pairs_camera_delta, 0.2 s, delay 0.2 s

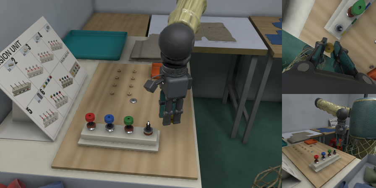R 84 62 775, -1 81 58, -23 -57 79, 23. Base. Camera 1426, 0 -81 -58

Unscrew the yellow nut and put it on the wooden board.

position x=+19 y=+62 z=+42 rotation rx=+0.0 ry=+0.4 rz=-0.4 grip=-5 | base forward=+0 left=+0 turn_left=+0.0
